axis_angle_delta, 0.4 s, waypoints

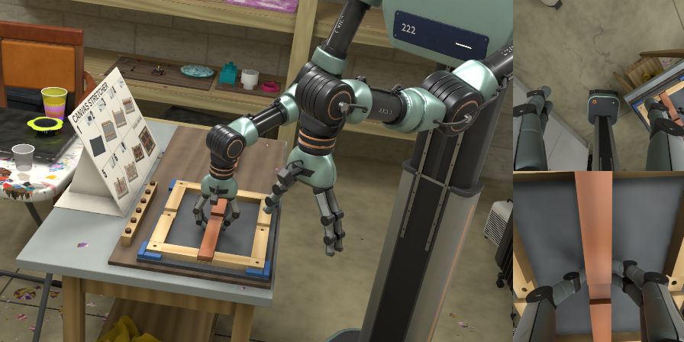R 428 -319 49, -3 -4 -100, 64 -77 2, 27, tips 0 -22 145, 12 22 146, -12 22 146. L 640 94 339, 0 0 -100, 0 -100 0, 126, tips 0 75 145, 12 -74 147, -12 -74 147. Base. Camera 1392 623 891, -68 -58 -45, -69 71 13

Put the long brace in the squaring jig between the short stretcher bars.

right position: 0.0 -0.1 -1.0; gripper: 1.2; thumb: 0.0 3.1 -1.5; index: 0.0 -2.6 -1.0; middle: 0.0 -2.5 -1.0
left position: 0.0 0.0 0.0; rotation: -0.53 -0.84 -0.12 0.1
base: 0.0 0.0 0.0
